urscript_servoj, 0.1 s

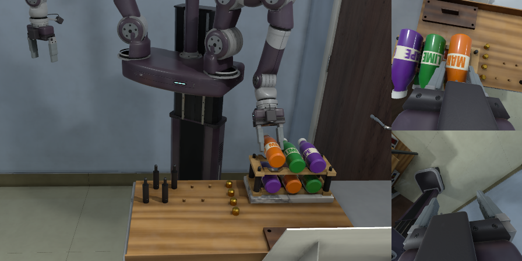R joints 65 19 8 112 0 41 -65, 213 -512 317, 0 0 -100, 0 -100 0, 94. L joints 80 7 65 118 -35 -43 -17, 191 432 165, 46 35 -82, 52 -85 -8, 51. Torso joints 881. Base. Camera 1273 692 752, -80 -40 -44, -46 89 4
servoj([1.1294, 0.3291, 0.1355, 1.9574, -0.0003, 0.7208, -1.1292]) # right
rq_move(0) # right
servoj([1.4014, 0.1193, 1.1268, 2.0676, -0.6145, -0.7485, -0.3037]) # left
rq_move(116) # left
set_torso([0.881])
set_base([0.000, 0.000, 0.0000])

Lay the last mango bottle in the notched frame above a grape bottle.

servoj([1.4005, 0.1519, 1.1570, 2.0293, -0.5979, -0.7700, -0.3252]) # left
rq_move(143) # left
set_base([0.000, 0.000, -0.0002])
